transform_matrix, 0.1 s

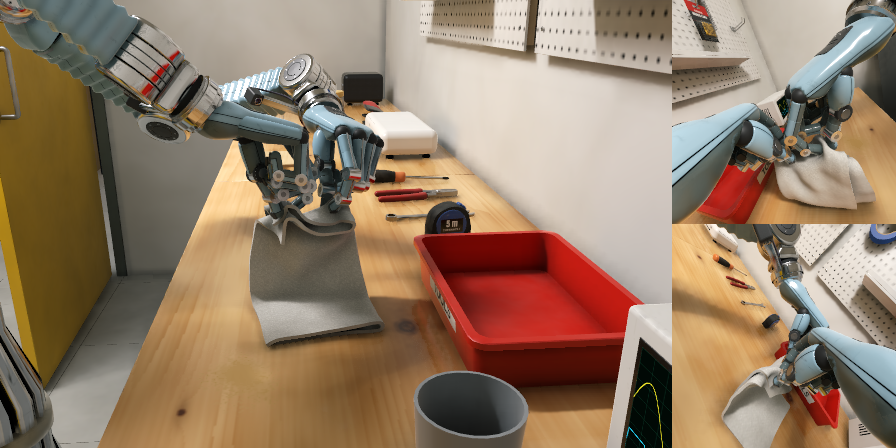R 463 320 987, 10 -3 -99, 30 95 0, 0, tips 19 79 126, 19 99 126, 7 66 81, -10 64 58, -22 63 51. L 498 372 986, 10 -37 -92, -93 29 -22, 0, tips 19 -78 127, 20 -96 126, 7 -65 82, -10 -65 57, -22 -62 51. Camera 990 -191 1215, -62 71 -33, 76 65 -1
right matrix: -0.949 0.301 0.096 0.463 0.300 0.954 -0.032 0.320 -0.101 -0.001 -0.995 0.987; gripper: 0.000; thumb: 0.019 0.079 0.126; index: 0.019 0.099 0.126; middle: 0.007 0.066 0.081; ring: -0.010 0.064 0.058; little: -0.022 0.063 0.051
left matrix: -0.346 -0.933 0.104 0.498 -0.883 0.285 -0.373 0.372 0.318 -0.221 -0.922 0.986; gripper: 0.000; thumb: 0.019 -0.078 0.127; index: 0.020 -0.096 0.126; middle: 0.007 -0.065 0.082; ring: -0.010 -0.065 0.057; little: -0.022 -0.062 0.051

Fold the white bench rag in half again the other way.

right matrix: -0.950 0.298 0.092 0.459 0.297 0.954 -0.031 0.321 -0.098 -0.002 -0.995 0.982; thumb: 0.018 0.097 0.118; index: 0.022 0.076 0.118; middle: 0.008 0.065 0.077; little: -0.022 0.063 0.050
left matrix: -0.343 -0.934 0.100 0.497 -0.886 0.286 -0.364 0.377 0.312 -0.213 -0.926 0.986; thumb: 0.018 -0.099 0.117; index: 0.022 -0.075 0.118; middle: 0.008 -0.064 0.077; ring: -0.010 -0.064 0.058; little: -0.021 -0.062 0.050
